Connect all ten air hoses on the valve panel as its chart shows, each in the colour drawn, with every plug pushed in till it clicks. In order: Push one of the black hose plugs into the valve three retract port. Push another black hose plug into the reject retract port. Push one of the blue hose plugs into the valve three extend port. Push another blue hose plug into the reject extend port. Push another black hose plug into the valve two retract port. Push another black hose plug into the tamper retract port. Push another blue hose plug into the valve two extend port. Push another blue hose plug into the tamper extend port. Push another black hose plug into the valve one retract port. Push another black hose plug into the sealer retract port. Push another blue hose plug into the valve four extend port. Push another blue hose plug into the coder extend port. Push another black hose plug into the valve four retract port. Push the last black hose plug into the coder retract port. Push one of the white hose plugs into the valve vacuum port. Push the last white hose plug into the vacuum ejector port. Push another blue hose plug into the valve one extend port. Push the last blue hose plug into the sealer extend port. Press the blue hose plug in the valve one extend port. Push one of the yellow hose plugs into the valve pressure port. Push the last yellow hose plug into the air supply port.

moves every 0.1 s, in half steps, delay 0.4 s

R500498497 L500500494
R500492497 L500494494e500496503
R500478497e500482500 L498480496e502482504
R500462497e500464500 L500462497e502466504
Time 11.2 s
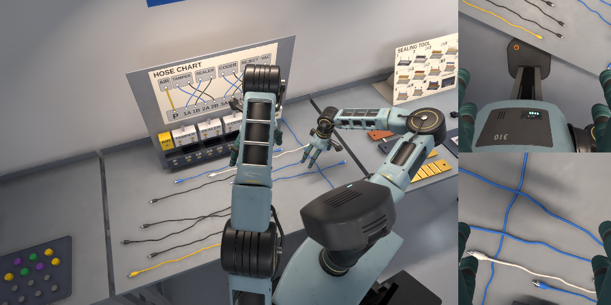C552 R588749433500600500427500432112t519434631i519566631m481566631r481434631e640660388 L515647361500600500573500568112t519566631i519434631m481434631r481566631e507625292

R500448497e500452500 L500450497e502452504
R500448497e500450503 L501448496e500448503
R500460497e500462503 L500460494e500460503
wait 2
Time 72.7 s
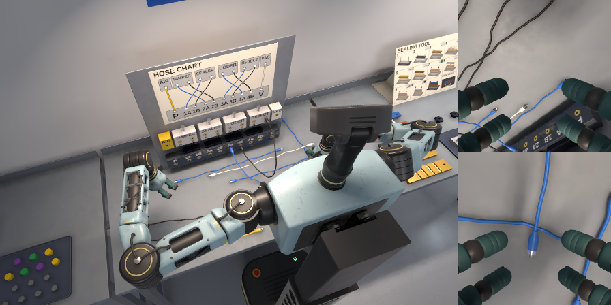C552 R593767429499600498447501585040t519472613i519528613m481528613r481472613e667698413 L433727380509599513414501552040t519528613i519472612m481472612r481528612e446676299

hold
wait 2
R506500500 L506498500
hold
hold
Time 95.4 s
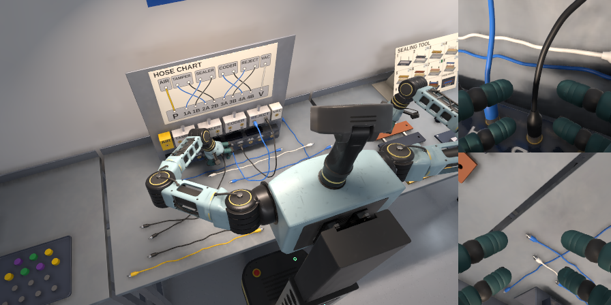C552 R650726450486599505463500407040t519472612i519528613m481528612r481472613e686672375 L487764441539591516414542471035t519526611i519475611m481475611r481525611e445694361

L403512372484422512500
L400514372482420511500
L400516372482420511500
L400516372481420510500
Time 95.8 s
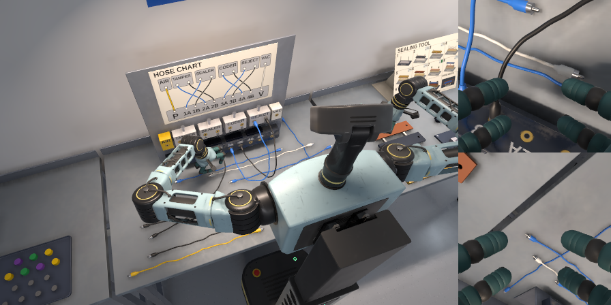C552 R650726449486599505463500407040t519472612i519528613m481528612r481472613e686672375 L476760428529593522422536448040t519528613i519472612m481472613r481528612e439689347

L400516372479418508500
L400516372479418505500
L400516372479418503500
L401516373479420500500e523472427
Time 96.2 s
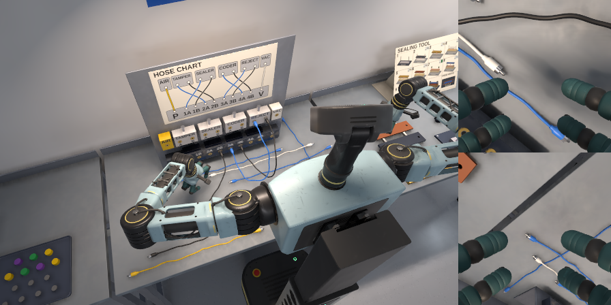C552 R650726449486599505463500407040t519472612i519528613m481528612r481472613e686672375 L460762408513596523450526417040t519528613i519472612m481472613r481528612e437683327

L401514373477420498500e525480436
L403514378479422497500
L409514386480428495500
L424512405484440494500
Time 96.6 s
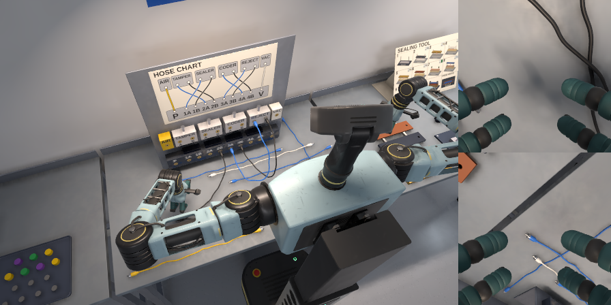C552 R650726449486599505463500407040t519472612i519528613m481528612r481472613e686672375 L446765390503599517486517402040t519528613i519472612m481472613r481528612e440677312

L444508428488456495500
L467504456494472497500
L483502477
hold
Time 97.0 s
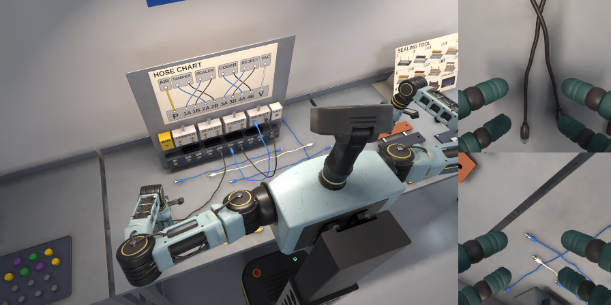C552 R650726449486599505463500407040t519472612i519528613m481528612r481472613e686672375 L429768368500600505533504406040t519528613i519472612m481472613r481528612e444674302

L500500497499500501500
hold
hold
hold
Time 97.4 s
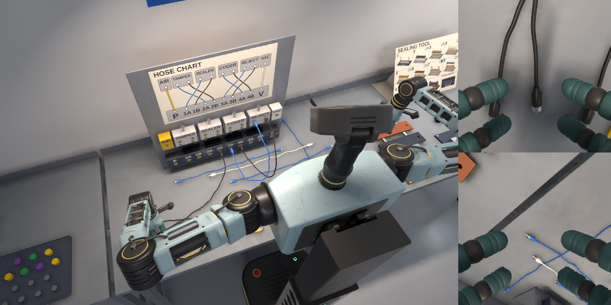C552 R650726449486599505463500407040t519472612i519528613m481528612r481472613e686672375 L423768361502600501547500412040t519528613i519472612m481472613r481528612e446673300

hold
hold
hold
L500498500
hold
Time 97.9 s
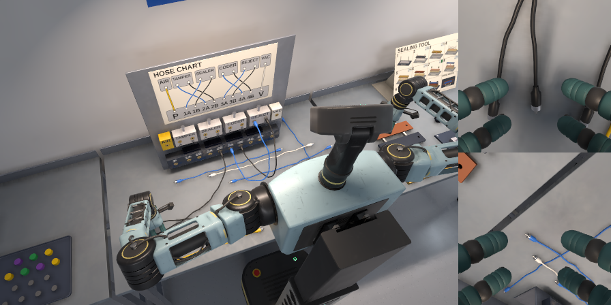C552 R650726449486599505463500407040t519472612i519528613m481528612r481472613e686672375 L423768361501600501547500412040t519528613i519472612m481472613r481528612e445673300

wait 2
L500514497500498500500t500498497i500503497m500503497r500497497
L498530496
L497550494501496499500t500497498
L495562493501496499500t500496499i500504499m500503499r500496499
L497560494t500496499i500504499m500504499r500496499
L498552496i500505499r500496499
L498542496500498500500t500494500i500505500m500506500r500495500
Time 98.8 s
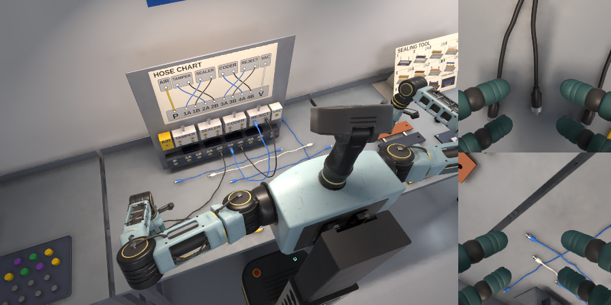C552 R650726449486599505463500407040t519472612i519528613m481528612r481472613e686672375 L423769361501600501548500412037t519527611i519473611m481473611r481527611e445673301

L500534497t500495500i500505500m500505500r500495500
L500522497t500495500i500505500m500505500r500495500
L501512499t500495500i500505500m500505500r500495500
Lt500495500i500505500m500505500r500495500
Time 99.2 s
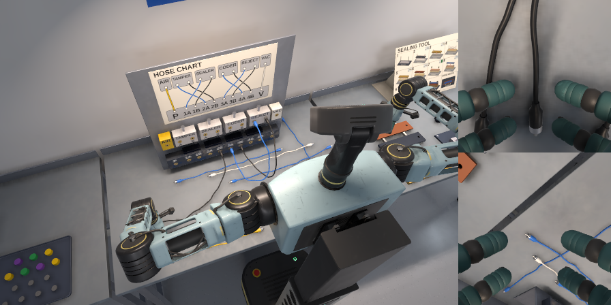C552 R650726449486599505463500407040t519472612i519528613m481528612r481472613e686672375 L422779360502600501549500413028t519522609i519478609m481477609r481522609e443675305

Lt500495500i500505500m500504501r500496501
Lt500495500i500505500m500504501r500496501
Lt500495500i500505500m500499501r500501501
Lt500495500i500505500
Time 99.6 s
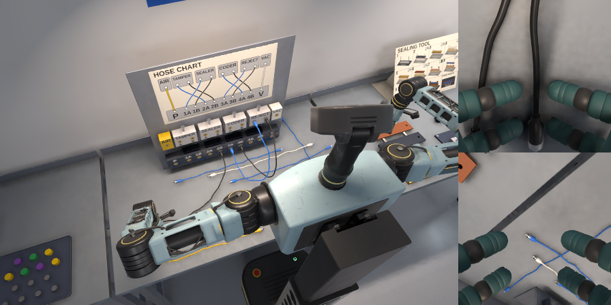C552 R650726449486599505463500407040t519472612i519528613m481528612r481472613e686672375 L422783360502600501550500413016t519516609i519484609m481483608r481516608e442677307

Lt500495500i500505500
Lt500495500i500505500
Lt500498498i500503498m500502499r500498499
Lt500495496i500508494m500508496r500492496
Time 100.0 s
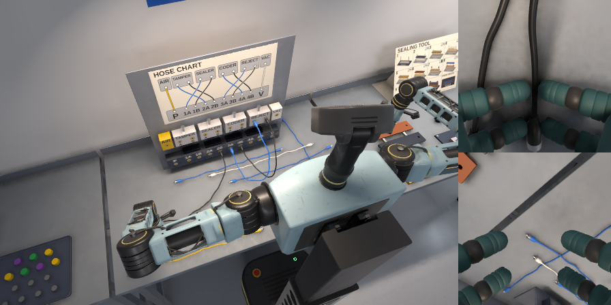C552 R650726449486599505463500407040t519472612i519528613m481528612r481472613e686672375 L423783360502600501550500413004t519509609i519490609m481487608r481513608e442677307

Lt500492493i500512490m500513492r500487492
L499494499i500513490m500513492r500487492
L499472499
L505444507500508500500t500492494
